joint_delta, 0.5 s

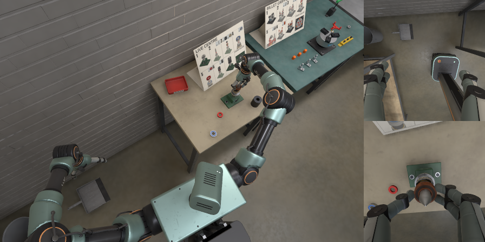R joints -39 134 70 -37 67 -110, 519 -566 160, -1 0 -100, 7 -100 0, 35, tips 0 -26 145, 12 26 146, -12 26 146. L joints -6 142 118 -44 63 -71, 411 361 230, 0 0 -100, 0 -100 0, 126, tips 0 75 145, 12 -74 147, -12 -74 147. Torso joints 672. Base. Camera 40 107 1248, 35 -22 -91, -45 -89 4

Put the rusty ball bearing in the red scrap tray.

R588517513488576704485t500508498i500494499m500494499 B500500500
